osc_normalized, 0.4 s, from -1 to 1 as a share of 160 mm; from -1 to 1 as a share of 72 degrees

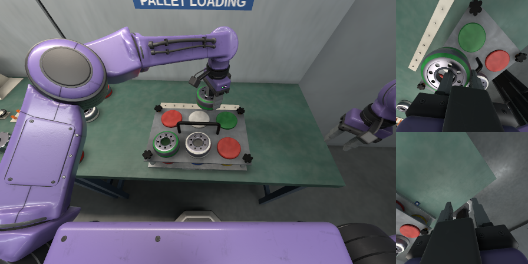R 372 -470 194, 0 0 -100, -56 -83 0, 48. L 532 -58 218, 0 1 -100, -90 -43 0, 39. Base. Head 0 57. Camera 121 0 645, 54 0 -84, 0 -100 0

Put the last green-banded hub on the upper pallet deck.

[0.000, 0.000, 0.000, 0.000, 0.000, 0.000, -0.01, -0.076, -0.339, -0.244, -0.003, 0.001, -0.050, 0.41, 0.000, 0.000, 0.000, 0.000, 0.000]
